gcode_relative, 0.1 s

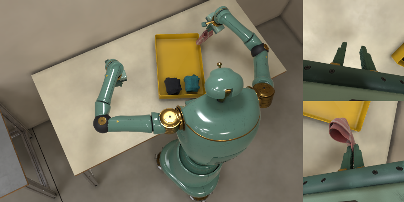R 609 -189 996, 26 9 -96, 92 29 27, 4. L 421 422 962, 0 0 -100, 0 -100 0, 33. Base. Camera -355 519 2679, 34 -14 -93, -29 -96 3

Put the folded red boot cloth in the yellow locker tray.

T1 G91 G1 X10.3 Y21.6 Z0.2 A-0.3 B-0.4 C-4.4 S0.2
